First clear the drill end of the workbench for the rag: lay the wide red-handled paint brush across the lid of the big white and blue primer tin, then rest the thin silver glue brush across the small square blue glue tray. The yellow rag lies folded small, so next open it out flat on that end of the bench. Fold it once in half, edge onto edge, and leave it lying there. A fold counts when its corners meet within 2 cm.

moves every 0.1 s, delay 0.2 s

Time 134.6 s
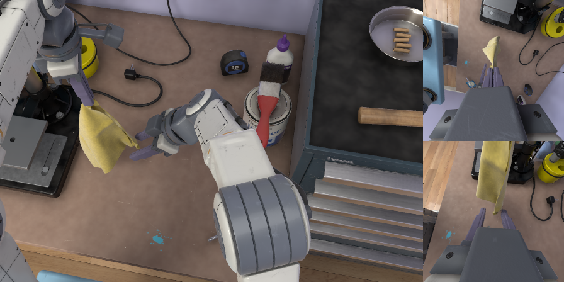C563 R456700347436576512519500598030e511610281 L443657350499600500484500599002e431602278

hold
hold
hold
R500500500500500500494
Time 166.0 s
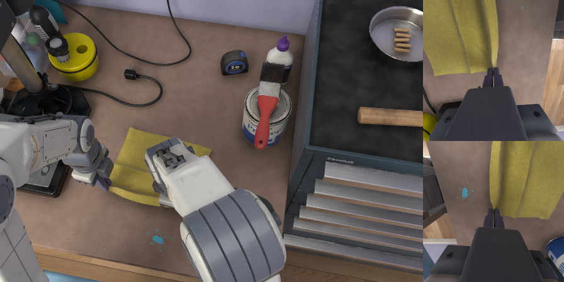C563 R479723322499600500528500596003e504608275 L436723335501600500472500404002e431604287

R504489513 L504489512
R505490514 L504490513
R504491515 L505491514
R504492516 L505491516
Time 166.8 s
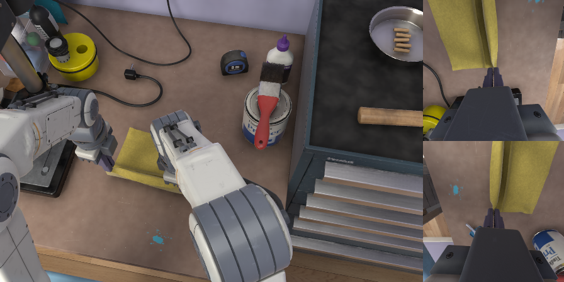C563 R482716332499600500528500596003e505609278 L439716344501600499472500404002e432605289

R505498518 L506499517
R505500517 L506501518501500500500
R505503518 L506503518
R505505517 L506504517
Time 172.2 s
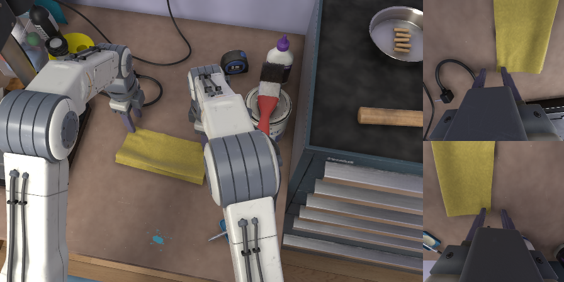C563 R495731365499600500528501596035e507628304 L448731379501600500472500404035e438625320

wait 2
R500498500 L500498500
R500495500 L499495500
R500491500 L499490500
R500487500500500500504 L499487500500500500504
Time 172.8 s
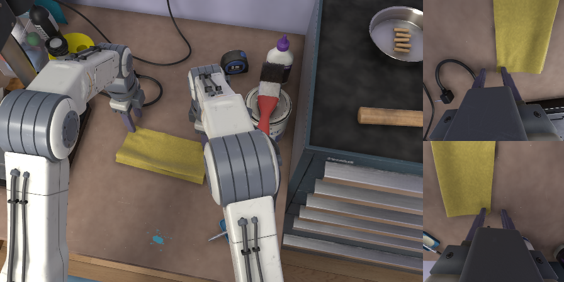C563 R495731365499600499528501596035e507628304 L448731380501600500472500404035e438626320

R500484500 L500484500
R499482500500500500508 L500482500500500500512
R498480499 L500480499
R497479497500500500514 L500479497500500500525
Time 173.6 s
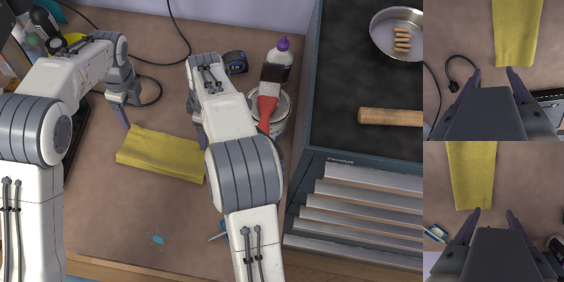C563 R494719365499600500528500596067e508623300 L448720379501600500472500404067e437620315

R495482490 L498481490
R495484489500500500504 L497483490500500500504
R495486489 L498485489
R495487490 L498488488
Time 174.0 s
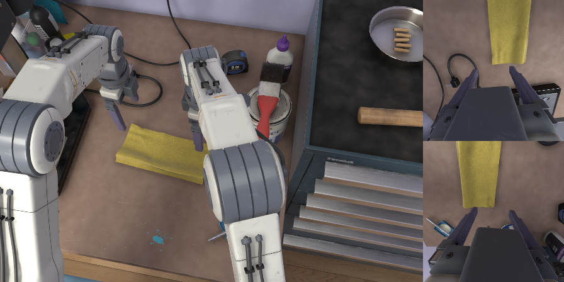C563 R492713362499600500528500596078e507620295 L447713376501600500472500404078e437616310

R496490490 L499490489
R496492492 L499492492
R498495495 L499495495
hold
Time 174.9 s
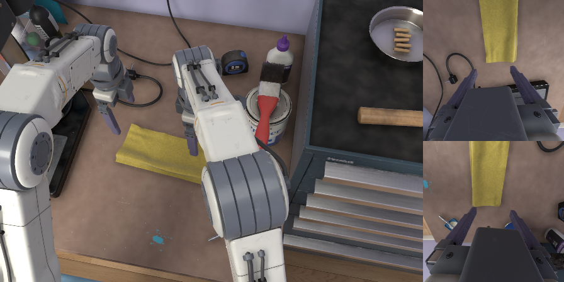C563 R490708357499600500528500596078e507617291 L446708371501600500472500404078e436613305

R499487490 L499490489
R499485486 L499487486
R499482482 L498485482
R500479479 L497483479
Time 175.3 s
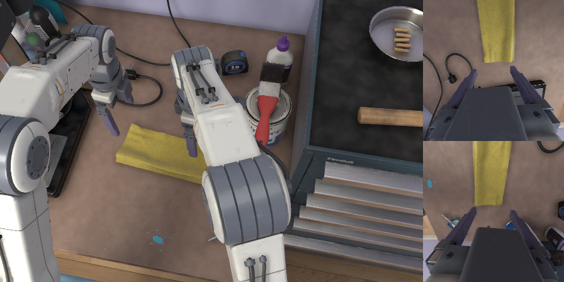C563 R490704355499600500528500596078e508614288 L446705368501600500472501404078e435611302

R501477475 L497482475
R502476472 L497482472
R503478469 L497482469
R503480468 L497482468
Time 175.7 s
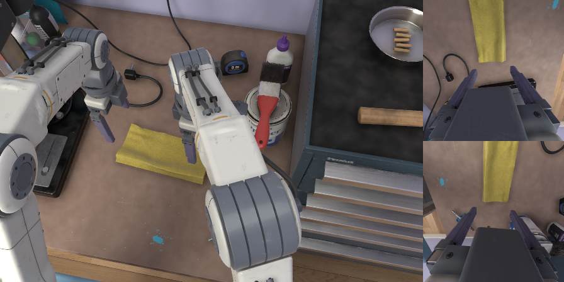C563 R490697347499600500528500596078e509609280 L445699360501600501472501404078e434607293

R503482466 L496483467
R504483465 L495485466
R506485465 L495487466
R508487466 L496489467
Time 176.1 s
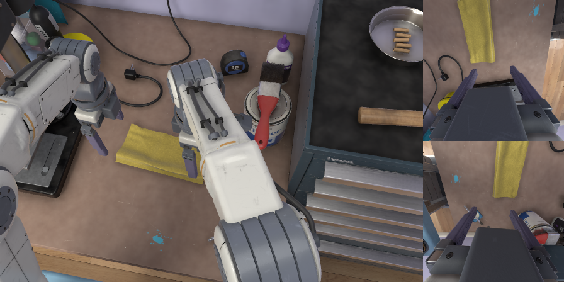C563 R491690335499600500528500596078e512604268 L444694349501600501472501404078e432603281

R509490466 L496491469
R509491467 L496492471
R509493470 L496494473
R508494473 L497495476
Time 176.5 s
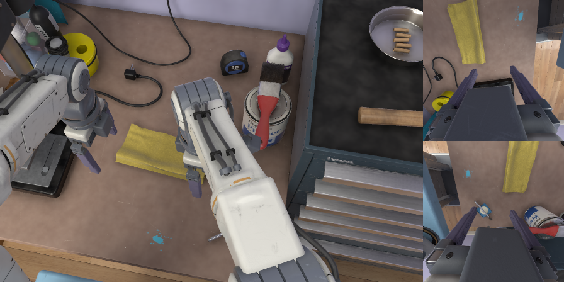C563 R494687324499600500528500596078e515601257 L442690338501600501472501404078e430601270

R507495478 L497496480
R505497483 L497497485
R503498490 L498498491
hold
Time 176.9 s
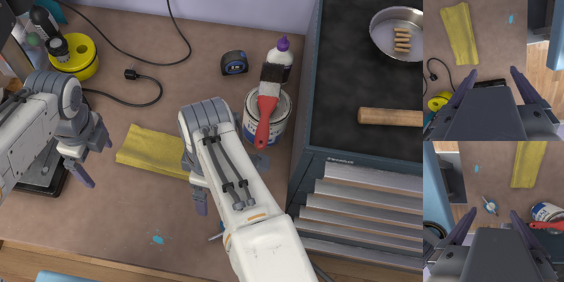C563 R497685316499600500528500596078e518600248 L441689331501600501472501404078e429600263

hold
hold
hold
hold
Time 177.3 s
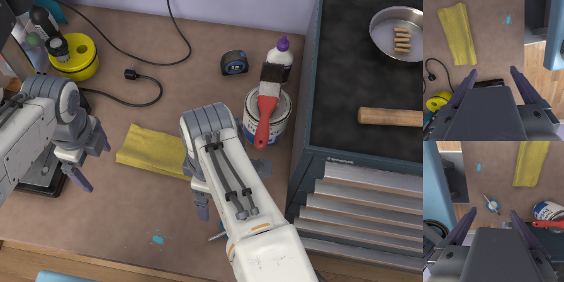C563 R497685315499600500528500596078e518600247 L441688330501600500472500404078e429600262

hold
hold
hold
hold
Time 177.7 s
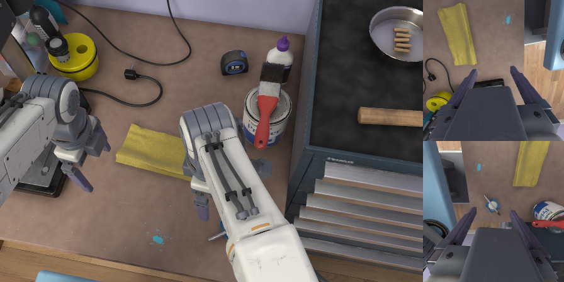C563 R497685315499600500528500596078e518600247 L441688330501600500472500404078e429600262

hold
hold
hold
hold
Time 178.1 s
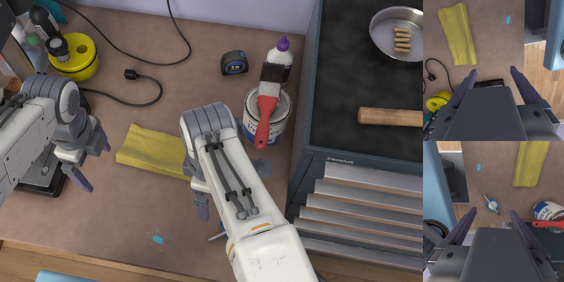C563 R497685315499600500528500596078e518600247 L441688330501600500472500404078e429600262

done
